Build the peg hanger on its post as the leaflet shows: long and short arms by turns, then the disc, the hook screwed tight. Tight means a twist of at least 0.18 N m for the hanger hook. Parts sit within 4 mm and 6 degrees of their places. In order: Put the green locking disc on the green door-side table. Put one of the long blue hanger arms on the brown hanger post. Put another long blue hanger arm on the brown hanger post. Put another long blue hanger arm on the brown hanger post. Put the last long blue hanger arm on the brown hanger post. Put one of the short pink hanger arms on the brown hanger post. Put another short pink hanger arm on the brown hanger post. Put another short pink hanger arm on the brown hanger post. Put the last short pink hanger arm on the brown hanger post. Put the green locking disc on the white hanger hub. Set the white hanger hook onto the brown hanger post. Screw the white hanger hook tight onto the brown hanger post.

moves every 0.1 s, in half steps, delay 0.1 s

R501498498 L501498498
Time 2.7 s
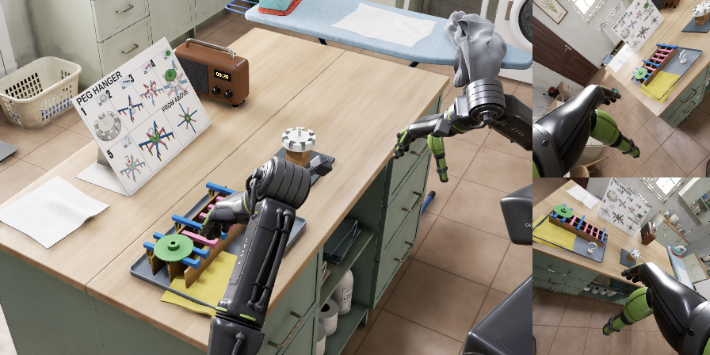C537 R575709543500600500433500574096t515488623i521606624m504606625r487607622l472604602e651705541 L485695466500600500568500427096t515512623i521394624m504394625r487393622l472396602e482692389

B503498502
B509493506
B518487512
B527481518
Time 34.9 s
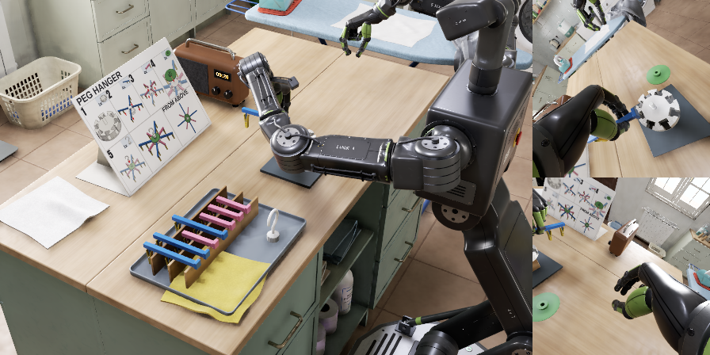C537 R562735724487597477408497540015t515531625i524562625m506562625r490541566l479539559e663707709 L504753660501600499451500413007t515465624i523444625m507443625r490457555l478458551e510718570

L503518497
L500508497
hold
L501500499
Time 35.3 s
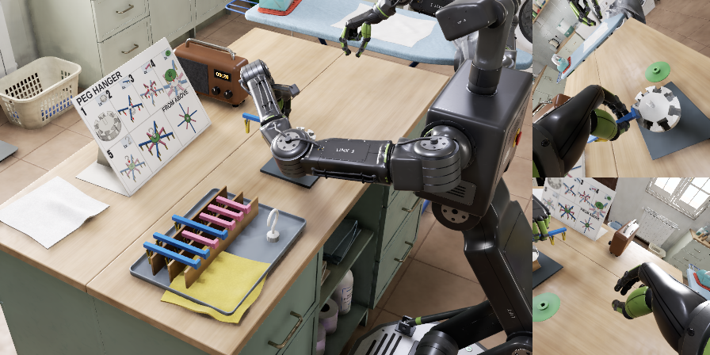C537 R561734724487597478408497540015t515531625i524562625m506562625r490541566l479539559e662707709 L504757660500600500451500413007t515465624i523444625m507443625r490457555l478458551e511721570

hold
hold
L502498496503500500500
L503500497504498502500
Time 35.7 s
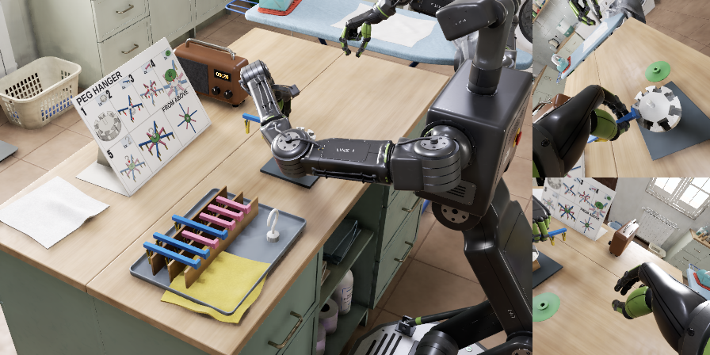C537 R561735724487597477408497540015t515531625i524562625m506562625r490541566l479539559e662707709 L504758661500600500451500413007t515465624i523444625m507443625r490457555l478458551e511721570

L503502497506496500500
L503502497507496502500
L503500497507496502500
L502500496
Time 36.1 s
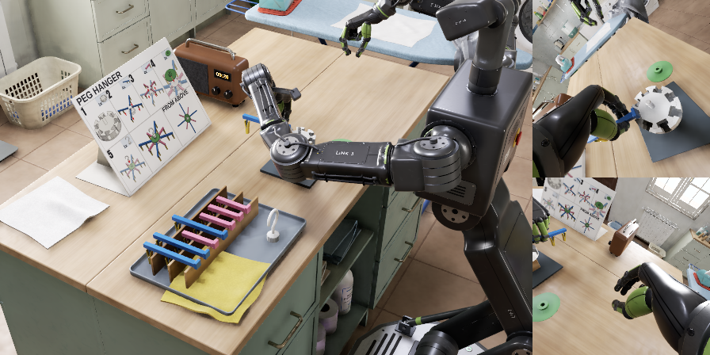C537 R561735724487597477408497540015t515531625i524562625m506562625r490541566l479539559e662707709 L505758661500600504453503412007t515465624i523444625m507443625r490457555l478458551e510723568

hold
hold
L501498499
hold
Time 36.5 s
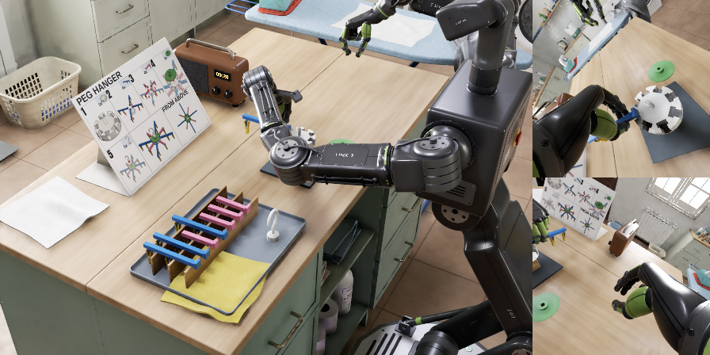C537 R561735724487597477408497540015t515531625i524562625m506562625r490541566l479539559e662707709 L505759661499600505454504411007t515465624i523444625m507443625r490457555l478458551e510724567

Lt503482493i498509497m499509495
L500498497501500501500
Le497494497
L500500497
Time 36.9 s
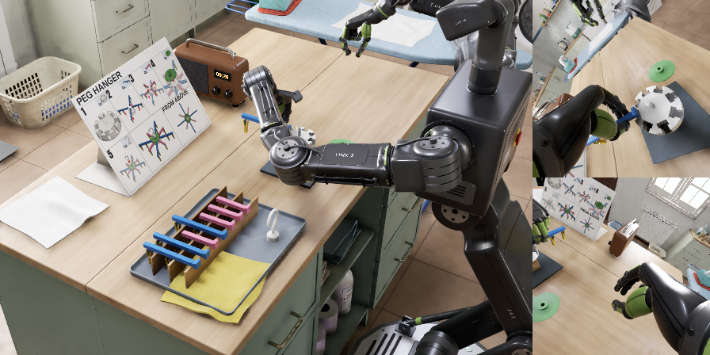C537 R561735724487597477408497540015t515531625i524562625m506562625r490541566l479539559e662707709 L505759661499600505454504411007t516465624i523444626m507443624r490457555l478458551e510724567

L500500497
L501500499
L501504499
L500504497
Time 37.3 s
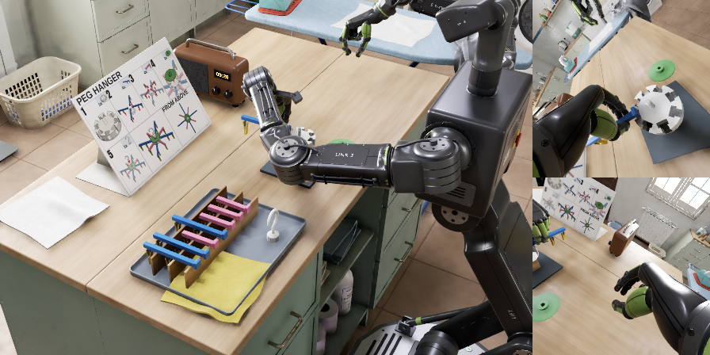C537 R561734724487597478408497540015t515531625i524562625m506562625r490541566l479539559e662707709 L505759661499600506454504411007t516465624i523444626m507443624r490457555l478458551e510723567

L500506497
L502508496t502479492i498511495m499510495
L502496496t502477491i498512495m499511495
Lt503475490i498513495m499512494
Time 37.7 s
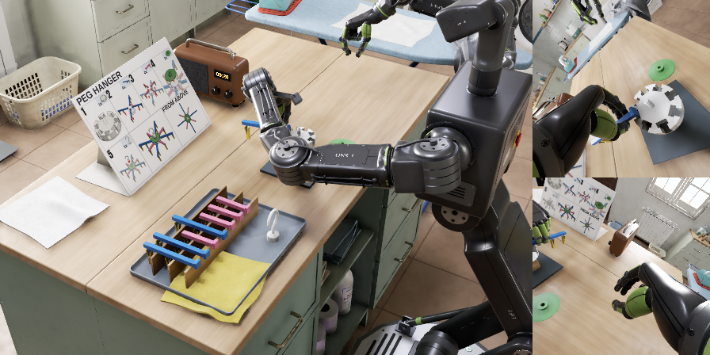C537 R561735724487597478408497540015t515531625i524562625m506562625r490541566l479539559e662707709 L505760661499600506454505411007t515465624i523444625m507443624r490457555l478458551e510724567

hold
hold
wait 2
Lt502479492i498511496m498510495
L502498496501500501500t502482493i498509496m498509495
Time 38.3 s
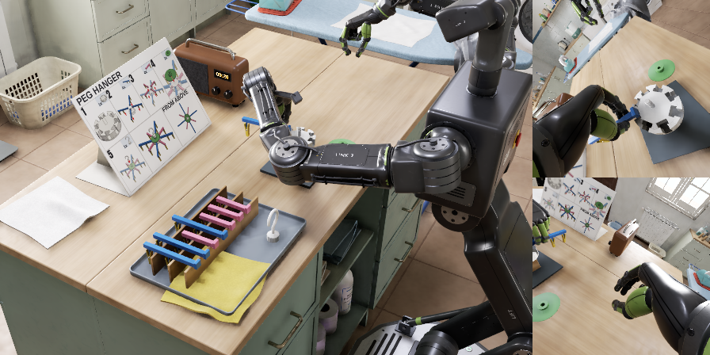C537 R561735724487597477408497540015t515531625i524562625m506562625r490541566l479539559e662708709 L505760661499600506454504411006t515465624i524444625m508443625r490457555l478458551e510724567

hold
L502500496501502501500
L503498497503504503500
hold
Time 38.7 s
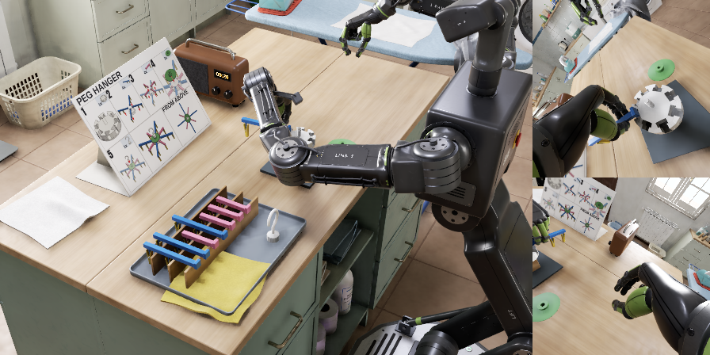C537 R561735724487597478408497540015t515531625i524562625m506562625r490541566l479539559e662707709 L505760661498600506453505412007t515465624i523444625m506443624r490457555l478458551e510724566

L502496496
L502496496501500501500
hold
hold
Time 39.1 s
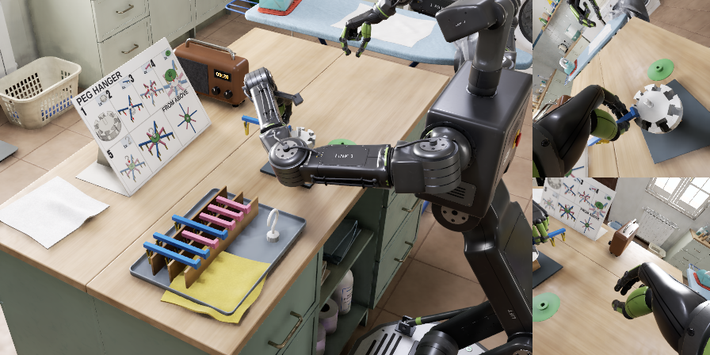C537 R561735724487597477408497540015t515531625i524562625m506562625r490541566l479539559e662708709 L505759661497600507452505412007t515465624i523444625m506443624r490457555l478458551e509724566

hold
L500498497
hold
L502496496
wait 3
Lt501482493m499508496
L501496499500502500500
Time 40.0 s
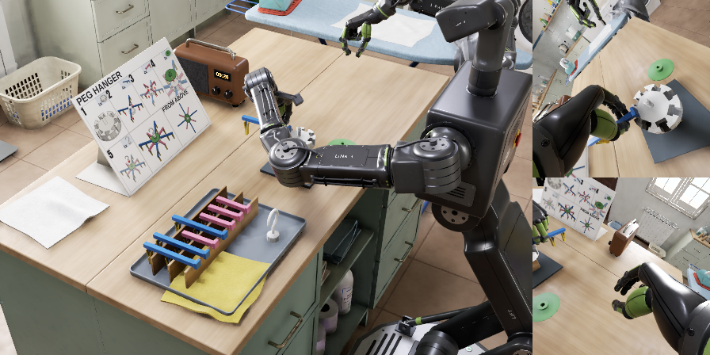C537 R561735724487597478408497540015t515531625i524562625m506562625r490541566l479539559e662707709 L505759661497600507452505412007t515465624i523444625m506443624r490457555l478458551e509724565

L500492497499504501500
L500486497499506501500
L500486497500506500500
L500488497
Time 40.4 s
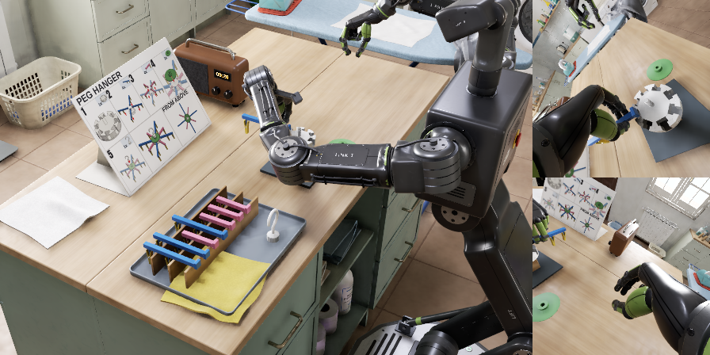C537 R561735724487597478408497540015t515531625i524562625m506562625r490541566l479539559e662707709 L505759661496600507450504413007t515465624i523444625m506443624r490457555l478458551e509723566

L500494497
L500500497
L500506497
L499506496
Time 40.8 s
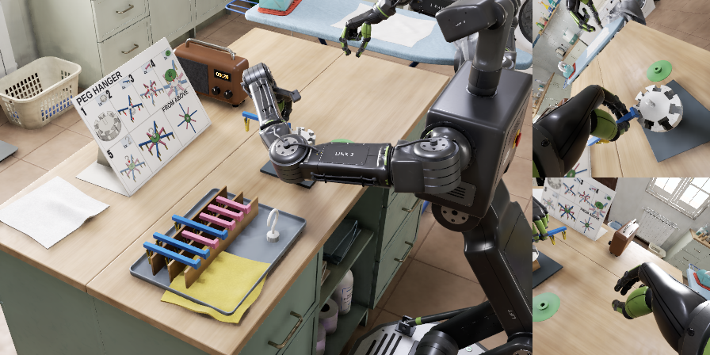C537 R561735724487597478408497540015t515531625i524562625m506562625r490541566l479539559e662707709 L505757661497600507449504414007t515465624i523444625m506443624r490457555l478458551e510723567

hold
hold
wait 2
L503500497
Lt500482494
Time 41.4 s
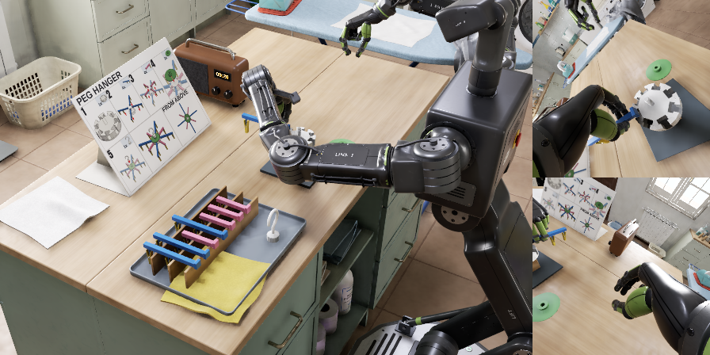C537 R561735724487597478408497540015t515531625i524562625m506562625r490541566l479539559e662707709 L504758661497600507449504414007t515465624i523444625m506443624r490457555l478458551e510723567

L503500497
L504500499
hold
hold
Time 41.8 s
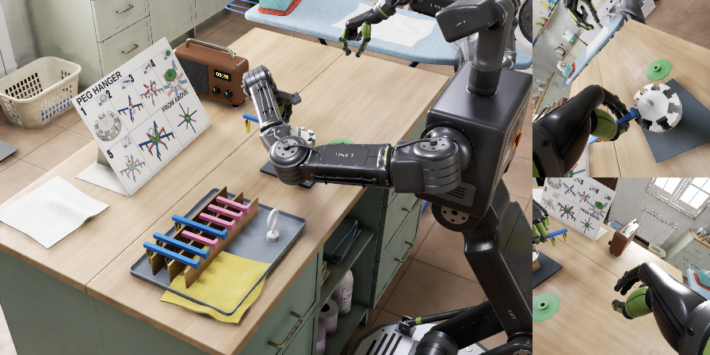C537 R561735724487597478408497540015t515531625i524562625m506562625r490541566l479539559e662707709 L505759661497600507449504414007t514465624i523444625m506443624r490457555l478458551e510723567

hold
L502492496505496506500
L503488494512492513500
L504488493518494513500
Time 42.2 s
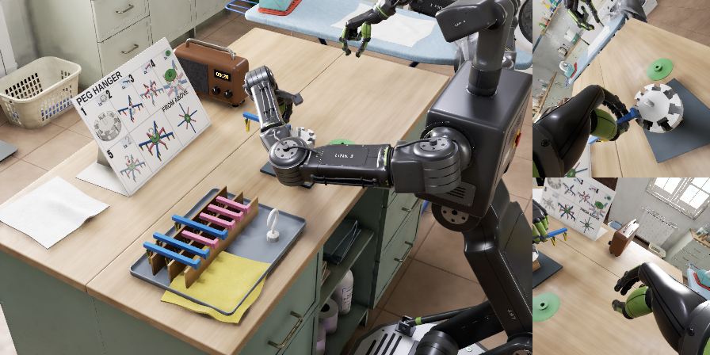C537 R561735724487597477408497540015t515531625i524562625m506562625r490541566l479539559e662707709 L505758661493599509450505413007t514465624i523444625m506443624r490457555l478458551e509724566

L505490490524498511500
L505492490527502511500
L505494490525502512500
L503496492520502509500
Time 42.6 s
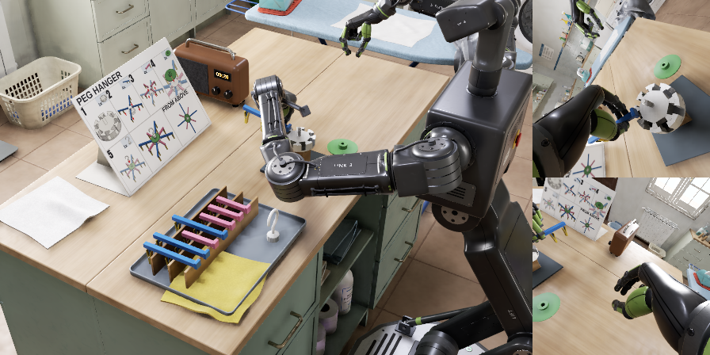C537 R561734724487597478408497540015t515531625i524562625m506562625r490541566l479539559e662707709 L505757660484595526450515415007t514465624i523444625m506443624r490457555l478458551e508728556

L502500493511502506500
hold
hold
hold
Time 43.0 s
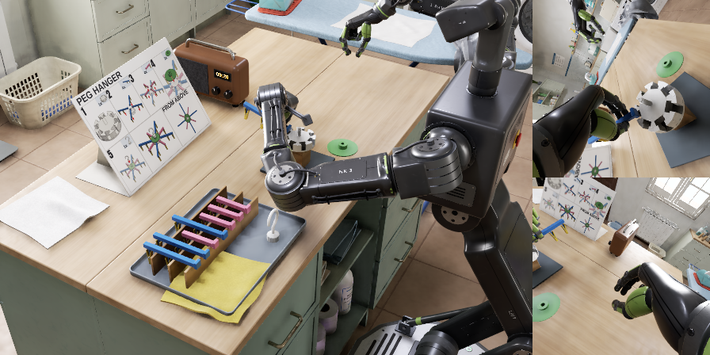C537 R561735724487597477408497540015t515531625i524562625m506562625r490541566l479539559e662708709 L505756660481592533449519416007t514465624i523444625m506443624r490457555l478458551e507731552

L503498497501500499500
hold
L500500497
L499502499
hold
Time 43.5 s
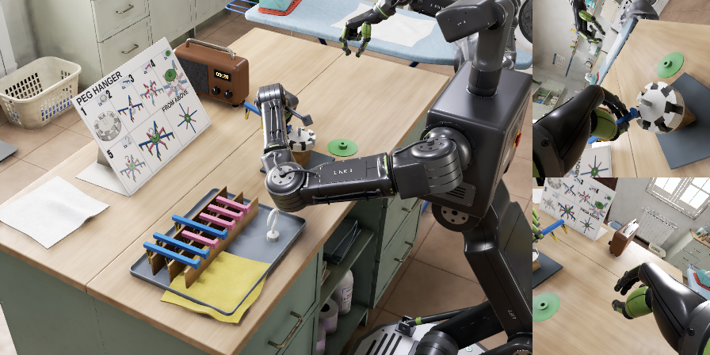C537 R561735724487597478408497540015t515531625i524562625m506562625r490541566l479539559e662708709 L506757660481592534449520416007t514465624i523444625m506443624r490457555l478458551e508731552

L503500497
L503500494
hold
L502498493
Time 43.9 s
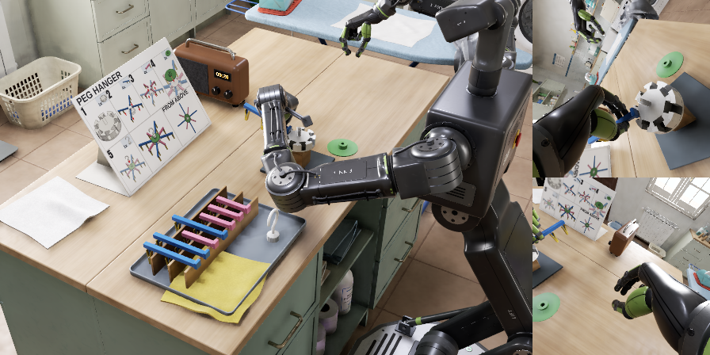C537 R561735724487597477408497540015t515531625i524562625m506562625r490541566l479539559e662708709 L506758660481592534449520416007t514465624i523444625m506443624r490457555l478458551e508731552

L502496493
L500498494499500499500
L500500497492498497500
L499502501486498497500
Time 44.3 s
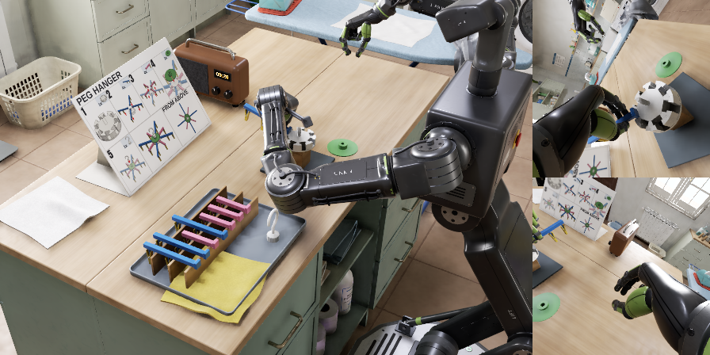C537 R561735724487597478408497540015t515531625i524562625m506562625r490541566l479539559e662708709 L506758659482593533449520416007t514465624i523444625m506443624r490457555l478458551e508731551

L498504504483498494500
L498506504479498490500
L498508504476498489500
L498508504479498490500
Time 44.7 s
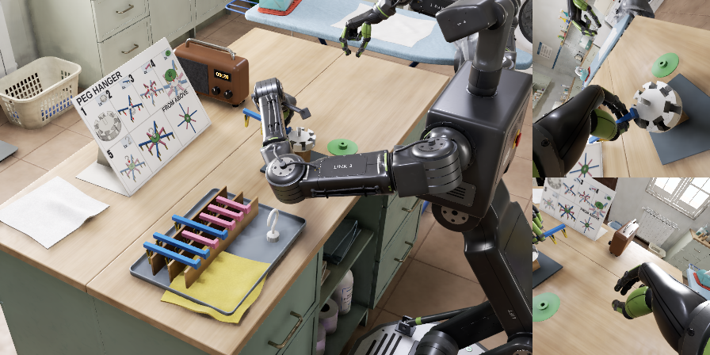C537 R561735724487597478408497540015t515531625i524562625m506562625r490541566l479539559e662708709 L505759660486597520451511413007t514465624i523444625m506443624r490457555l478458551e508728557

L498506504482498490500t502482493i499509497
L500504500486500491500
hold
L500498497
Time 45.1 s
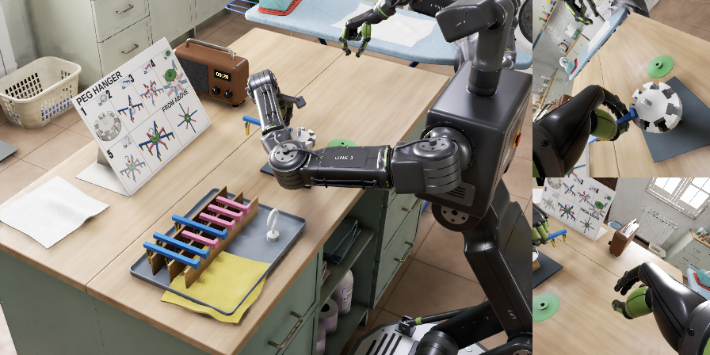C537 R561735724487597478408497540015t515531625i524562625m506562625r490541566l479539559e662708709 L505761661493600507453503412007t514465624i524444625m506443625r490457555l478458551e510725565

hold
hold
hold
L500502497503498500500
L502504496e499500496
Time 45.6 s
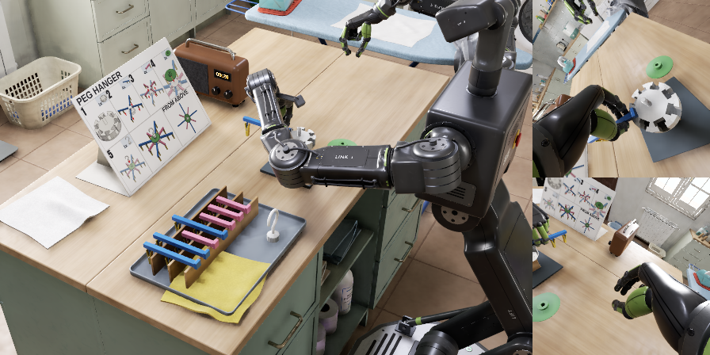C537 R561735724487597478408497540015t515531625i524562625m506562625r490541566l479539559e662707709 L505761661494600506452503412007t514465624i524444625m506443625r490457555l478458551e510725566

L502504496
L502502496
L502504496
L502502496
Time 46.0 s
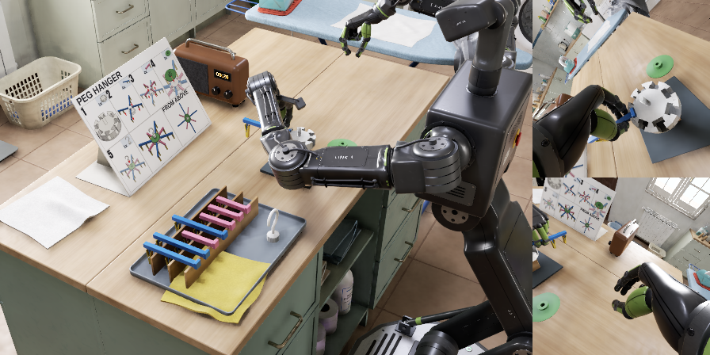C537 R561735724487597478408497540015t515531625i524562625m506562625r490541566l479539559e662707709 L505763661494600507453504412007t514465624i524444625m506443625r490457555l478458551e509725565

L500502497
L501504499
L501504499
Lt503482494i498510496
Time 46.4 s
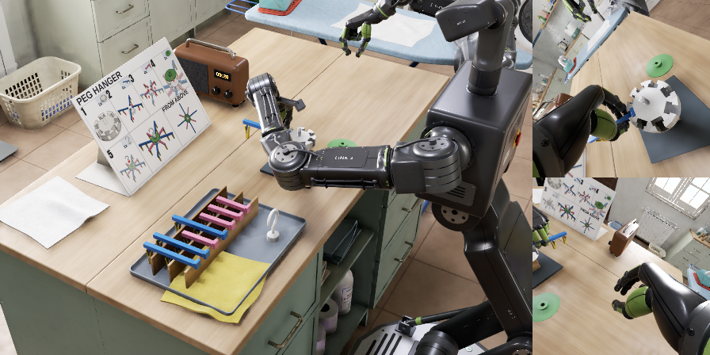C537 R561735724487597477408497540015t515531625i524562625m506562625r490541566l479539559e662707709 L505764661494600507453504412007t514465624i524444625m506443625r490457555l478458551e510726565

L503502497
hold
L502502496t503480492m500509495
Lt504477491i497511496m500511495
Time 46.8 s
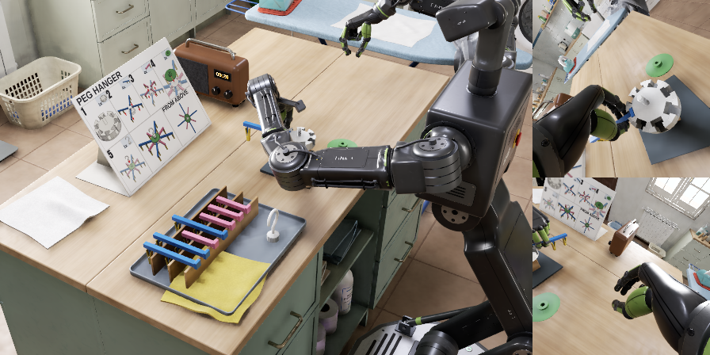C537 R561735724487597478408497540015t515531625i524562625m506562625r490541566l479539559e662707709 L505764661494600507453504412007t514465624i524444625m506443624r490457555l478458551e510726565

L502502496t504475490i497513495m499512494
Lt504474489
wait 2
Lt502486495i498507497m500506497
Lt500501500i500501500m501500500
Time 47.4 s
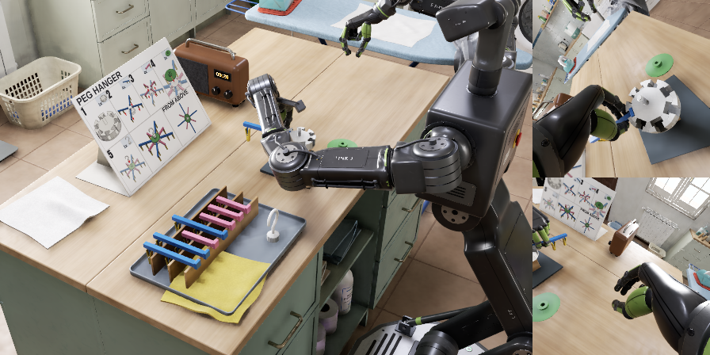C537 R561735724487597478408497540015t515531625i524562625m506562625r490541566l479539559e662707709 L505764661494600507453504412006t514465624i524445625m505443625r490457555l478458551e510726565

Lt500502500i500498500m500498500
L502502496t500504500i500496500m500496500
Lt500504500i500496500m500496500
Lm500497500
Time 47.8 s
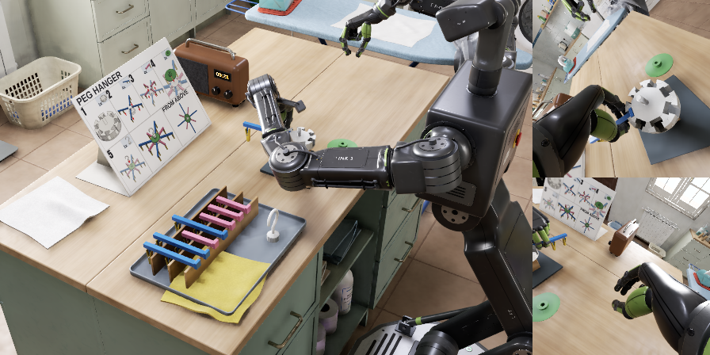C537 R561735724487597477408497540015t515531625i524562625m506562625r490541566l479539559e662707709 L505765661494600507453503412012t514468624i524442625m506441625r490457555l478458551e510726565

Lt501501500i500496500m500498500r500501502l500501501
Li500496500m500498500r500502506l501502505
Li500497500r500502504l500502504
Lr500501507l501502506
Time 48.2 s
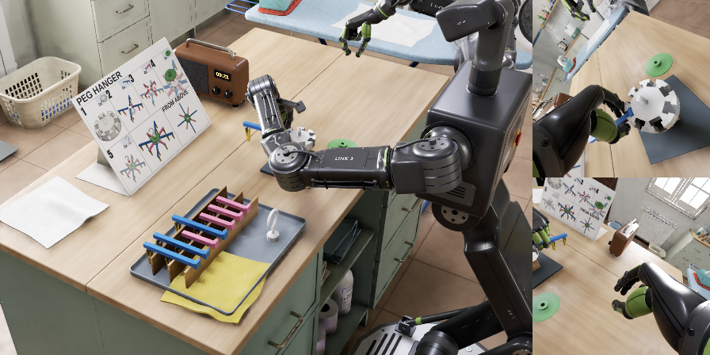C537 R561735724487597477408497540015t515531625i524562625m506562625r490541566l479539559e662707709 L505765661494600507453503412018t514471624i524438625m506438625r490457557l478459551e510727565

Lr500501505
Lt500500501r500501505l501500504
Lr500500502l500500502
L500494497r500500501
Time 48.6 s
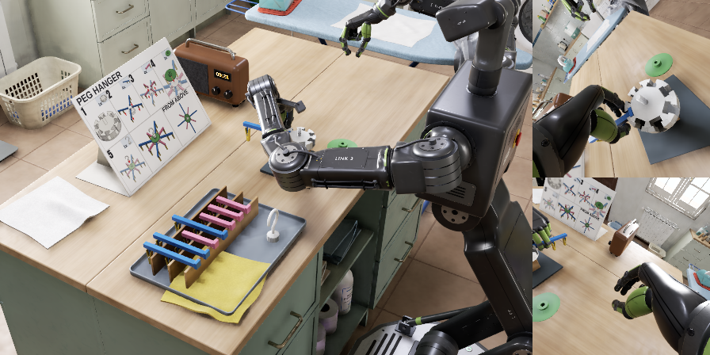C537 R561735724487597478408497540015t515531625i524562625m506562625r490541566l479539559e662707709 L505765661494600507453503412019t515471624i524436625m506436625r490460565l479461558e510726565

L500486497
L501472499
L503456497
L499440493
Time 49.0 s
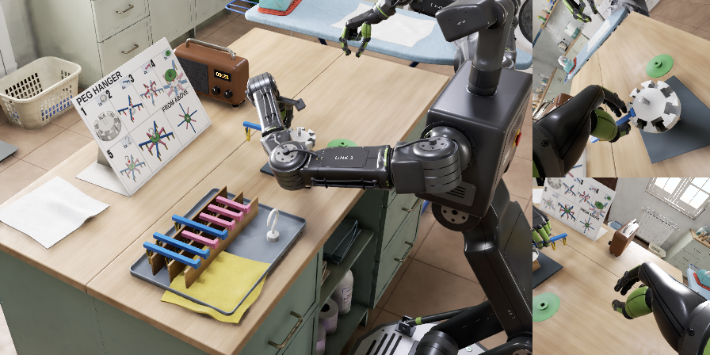C537 R561735724487597478408497540015t515531625i524562625m506562625r490541566l479539559e662707709 L505762661494600507453503412019t515471625i524436625m506436625r490460566l479461559e510725565

L493430481
L485436464
L475462441500500497500e483482458
L467484424497500497500
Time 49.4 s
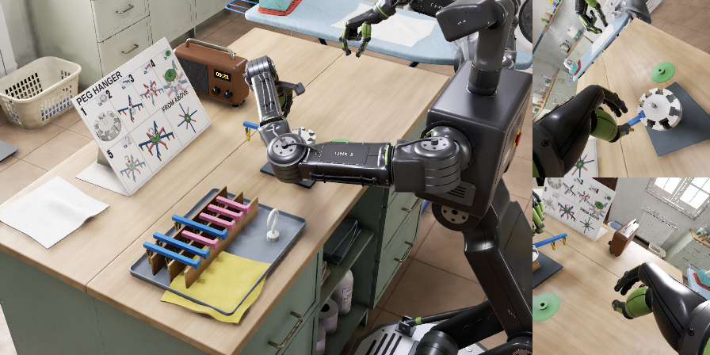C537 R561735724487597477408497540015t515531625i524562625m506562625r490541566l479539559e662707709 L504749657494600507453504412019t515470625i524436625m506436625r490460566l479461559e508719562

L464492418
L466494417499502499500
L467498416497502497500
L468502414
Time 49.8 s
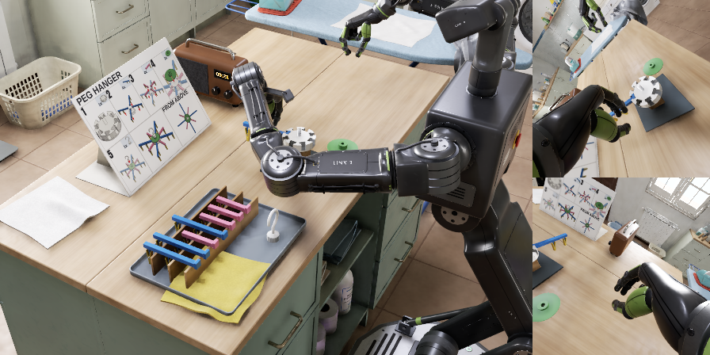C537 R561734724487597478408497540015t515531625i524562625m506562625r490541566l479539559e662708709 L496747640495600506453503412019t515470625i524436625m506436625r490460566l479461559e504719548

L470504416499500499500
L470504419499500499500e500500442
L470500421497500497500
L467498421
